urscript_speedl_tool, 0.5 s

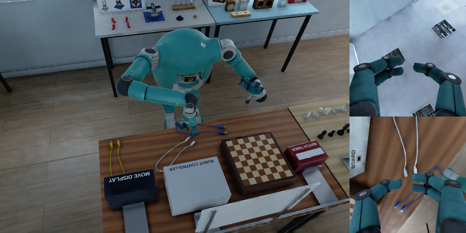R 97 1063 741, 2 100 -6, -64 6 77, 18, tips 0 -19 128, 12 16 129, -12 16 129. L 379 830 883, -55 -76 -33, 69 -20 -69, 17, tips 0 19 128, 12 -15 129, -12 -15 129. Base. Camera 1178, 2 78 62, 100 -2 0

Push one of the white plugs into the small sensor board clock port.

speedl(in_tool([-0.043, -0.024, 0.076, -0.12, -0.06, -0.09]), a=5) # right
rq_move(213) # right
set_thumb([0.000, -0.003, 0.003]) # right
set_index([0.000, 0.004, 0.002]) # right
set_middle([0.000, 0.004, 0.002]) # right
speedl(in_tool([0.052, 0.003, 0.009, -0.50, 0.40, -1.22]), a=5) # left
rq_move(213) # left
set_thumb([0.000, 0.003, 0.002]) # left
set_index([0.000, -0.004, 0.002]) # left
set_middle([0.000, -0.004, 0.002]) # left
set_base([0.000, 0.000, 0.000])
